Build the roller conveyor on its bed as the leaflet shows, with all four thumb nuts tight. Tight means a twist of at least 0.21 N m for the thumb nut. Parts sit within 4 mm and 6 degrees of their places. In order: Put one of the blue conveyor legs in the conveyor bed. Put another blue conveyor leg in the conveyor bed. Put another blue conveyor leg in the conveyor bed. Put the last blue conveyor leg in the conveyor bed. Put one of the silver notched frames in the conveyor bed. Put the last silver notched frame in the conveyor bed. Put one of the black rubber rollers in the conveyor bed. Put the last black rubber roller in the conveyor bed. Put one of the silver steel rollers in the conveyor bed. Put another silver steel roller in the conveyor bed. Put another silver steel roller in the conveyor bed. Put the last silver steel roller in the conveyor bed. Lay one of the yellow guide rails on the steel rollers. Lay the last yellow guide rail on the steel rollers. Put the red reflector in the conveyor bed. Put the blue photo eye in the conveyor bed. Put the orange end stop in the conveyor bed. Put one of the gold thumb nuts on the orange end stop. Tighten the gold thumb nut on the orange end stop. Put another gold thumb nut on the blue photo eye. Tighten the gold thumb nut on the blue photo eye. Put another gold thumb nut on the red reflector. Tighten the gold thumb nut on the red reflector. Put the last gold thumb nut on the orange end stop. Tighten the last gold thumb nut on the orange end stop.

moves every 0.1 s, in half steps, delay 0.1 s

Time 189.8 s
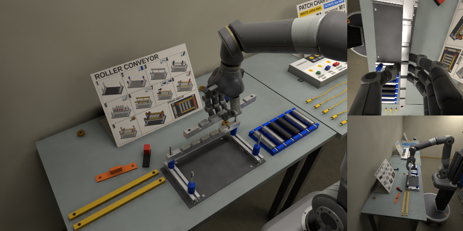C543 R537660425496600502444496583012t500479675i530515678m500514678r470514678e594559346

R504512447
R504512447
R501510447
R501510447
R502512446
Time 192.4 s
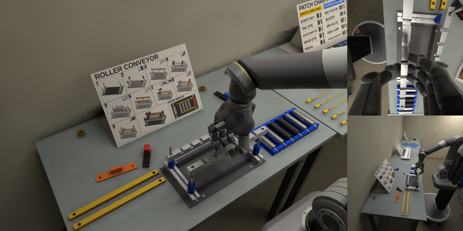C543 R541668397496600501445497584012t500479675i530514678m500514678r470514678e604558328

R502502501
R500502500
R500502500
R500502500
hold
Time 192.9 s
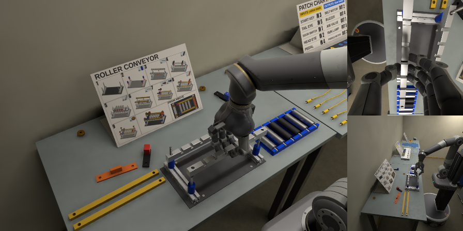C543 R541669397496600501445497584012t500479675i530514678m500514678r470514678e604558328

hold
hold
R501500498
R501504498
R500504500
R500504500
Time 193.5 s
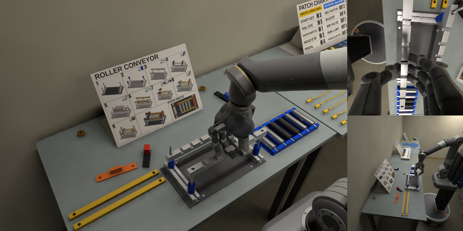C543 R541670397496600501445497584012t500479675i530514678m500514678r470514678e603558329

R500504500
R500504500
hold
hold
hold
R501506498
